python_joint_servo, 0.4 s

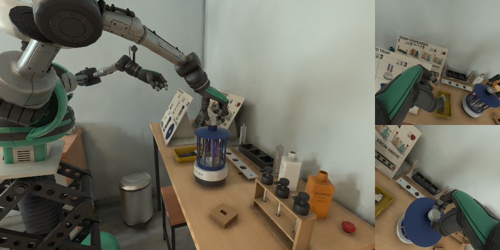R joints -25 138 27 101 97 -42 53, 586 -264 240, 0 1 -100, 99 -10 0, 22, tips 13 28 124, 24 67 126, 6 63 124, -9 40 58, -21 40 53. L joints 99 61 -74 128 -119 56 -71, 506 56 325, 21 -74 -64, -96 -27 0, 17, tips 15 -25 124, 16 -69 125, 7 -43 74, -10 -40 66, -22 -39 60. Torso joints 233. Camera 211 -812 442, 42 85 -31, 90 -44 0
right.servo_j([-0.436, 2.412, 0.479, 1.758, 1.698, -0.740, 0.925])
right.gripper.move(0.022)
right.move_thumb(0.013, 0.028, 0.124)
right.move_index(0.024, 0.067, 0.126)
right.move_middle(0.006, 0.063, 0.124)
right.move_ring(-0.009, 0.040, 0.058)
right.move_little(-0.021, 0.040, 0.053)
left.servo_j([1.722, 1.072, -1.298, 2.229, -2.069, 0.978, -1.241])
left.gripper.move(0.017)
left.move_thumb(0.015, -0.025, 0.124)
left.move_index(0.016, -0.069, 0.125)
left.move_middle(0.007, -0.043, 0.074)
left.move_ring(-0.010, -0.040, 0.066)
left.move_little(-0.022, -0.039, 0.060)
torso.move(0.233)

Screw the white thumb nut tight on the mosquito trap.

right.servo_j([-0.604, 2.217, 0.699, 1.647, 1.957, -0.756, 0.128])
right.gripper.move(0.029)
right.move_thumb(0.014, 0.024, 0.124)
right.move_index(0.025, 0.071, 0.125)
right.move_middle(0.007, 0.067, 0.124)
right.move_ring(-0.009, 0.040, 0.059)
right.move_little(-0.021, 0.040, 0.054)
left.servo_j([1.719, 1.073, -1.300, 2.227, -2.070, 0.974, -1.242])
left.move_index(0.015, -0.069, 0.125)
left.move_middle(0.006, -0.044, 0.074)
left.move_ring(-0.010, -0.040, 0.065)
left.move_little(-0.021, -0.039, 0.059)
